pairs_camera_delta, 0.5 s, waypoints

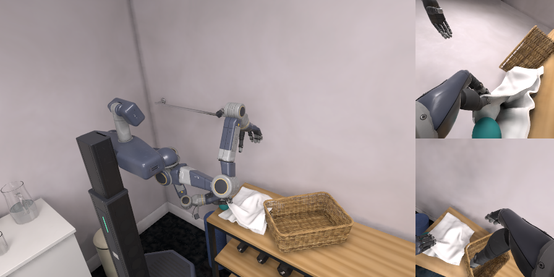R 185 30 1193, 8 90 42, 63 -38 68, 96, tips 15 -12 123, 21 106 124, 4 106 125, -13 107 122, -28 104 102. L 120 346 1393, 84 36 40, -53 71 47, 0, tips 15 -38 125, 21 -51 126, 5 -51 126, -12 -47 122, -28 -49 110. Camera 999, -8 -90 -42

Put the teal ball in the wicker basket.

R: position x=+0 y=+0 z=+0 rotation rx=+0.0 ry=+0.0 rz=-0.1 | L: position x=+37 y=-156 z=+48 rotation rx=-12.9 ry=-4.6 rz=+8.9 thumb thumb_x=+4 thumb_y=-34 thumb_z=-17 index index_x=-2 index_y=+20 index_z=-9 middle middle_x=+1 middle_y=+9 middle_z=-6 ring ring_x=+0 ring_y=+0 ring_z=+0 little little_x=+0 little_y=-1 little_z=+0
